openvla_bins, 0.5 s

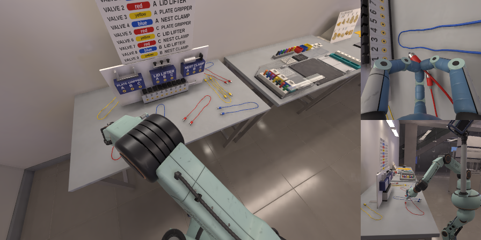R -191 9 732, 37 -20 91, -27 91 31, 2, tips 0 -9 129, 9 2 132, -9 2 132. Base. Head 19 57. Camera 673, 0 -55 -84

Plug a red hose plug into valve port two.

145 95 147 127 93 39 0 128 131 127 125 126 125 131 126 125 128 128 128 128 128
